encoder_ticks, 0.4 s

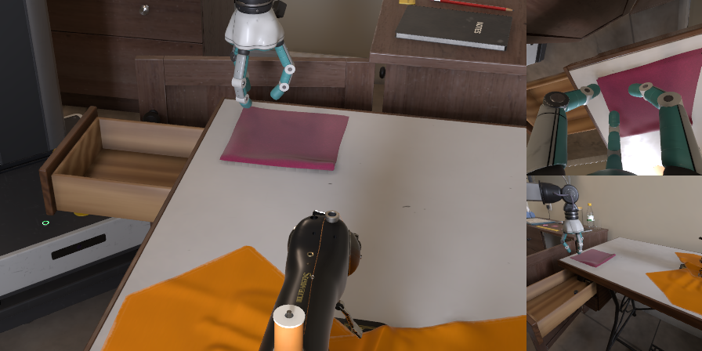R joints -13 169 171 0 -89 13, 813 175 807, 1 1 -100, 100 0 1, 48, tips 0 -32 147, 28 16 147, -28 16 147. Torso joints 573. Camera 1883 -502 1458, -71 46 -54, 54 84 0
1902,169,171,2050,1031,2194,48,0,-32,147,28,16,147,-28,16,147,573

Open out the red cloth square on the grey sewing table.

1902,163,165,2050,1030,2194,26,0,-21,146,18,10,147,-18,10,147,573
